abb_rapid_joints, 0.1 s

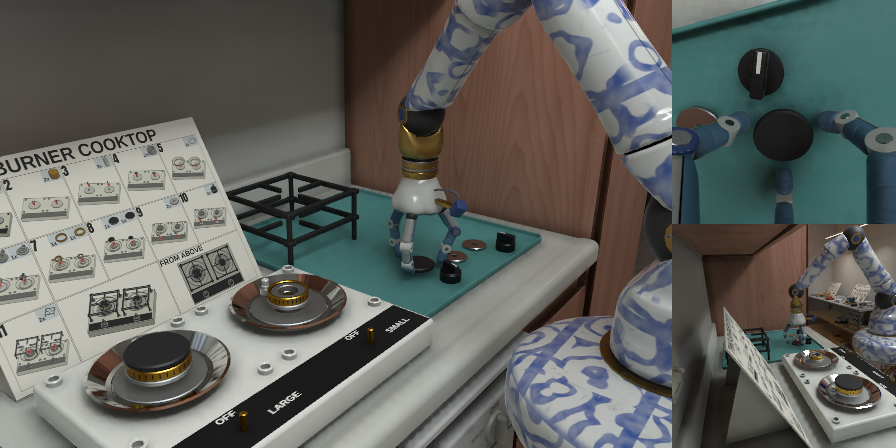R joints 0 32 -19 108 14 42 -73, 489 -115 29, 0 -1 -100, 69 73 -1, 69, tips 0 -43 146, 37 21 147, -37 22 146. Torso joints 582. Base. Camera -45 715 472, 61 -71 -36, -76 -65 -2
MoveAbsJ [-0.2,31.8,-18.8,108.2,14.0,42.1,-72.9], vmax, fine, tool0;
g_MoveTo 69.3;
Set_thumb [0.0,-42.6,146.5];
Set_index [36.9,21.2,146.5];
Set_middle [-37.0,21.6,146.5];
Set_torso [581.8];
Set_base [0.0,0.0,0.0];

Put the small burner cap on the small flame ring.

MoveAbsJ [-0.1,32.6,-18.6,108.8,14.5,40.7,-73.3], vmax, fine, tool0;
g_MoveTo 70.0;
Set_thumb [0.0,-42.8,146.5];
Set_index [37.5,21.0,146.6];
Set_middle [-36.9,22.0,146.6];
Set_base [-0.1,-0.2,0.0];
